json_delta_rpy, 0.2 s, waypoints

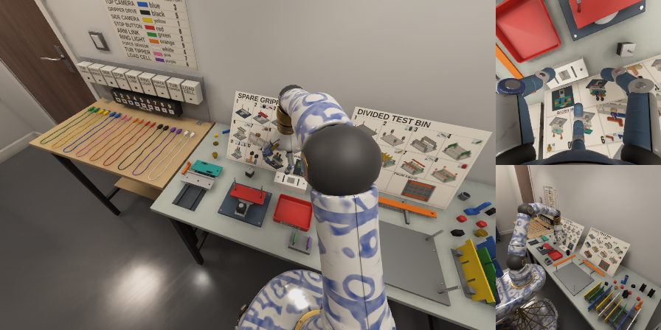R 520 228 943, 1 -1 -100, 78 63 0, 78, tips 0 -48 146, 40 23 146, -40 23 147. Base. Camera 14 177 1478, 63 22 -75, 33 -94 0

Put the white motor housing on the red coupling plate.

{"arm": {"position": {"x": 20.7, "y": -16.0, "z": -33.3}, "rotation": {"roll": 0.0, "pitch": 0.0, "yaw": -5.0}, "grip": 0.56, "thumb": {"thumb_x": 0.0, "thumb_y": -0.5, "thumb_z": 0.0}, "index": {"index_x": 1.7, "index_y": 0.9, "index_z": 0.0}, "middle": {"middle_x": -1.1, "middle_y": 0.7, "middle_z": 0.0}}}
